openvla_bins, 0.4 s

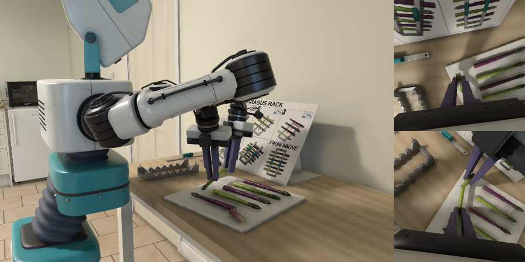R 51 141 1040, 10 91 41, 92 6 -38, 11. L 110 127 1132, -15 99 8, 53 15 -84, 14. Base. Camera 376, 0 -98 -18

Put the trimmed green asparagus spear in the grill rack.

126 127 126 128 123 127 0 128 130 128 128 128 128 0 128 128 128
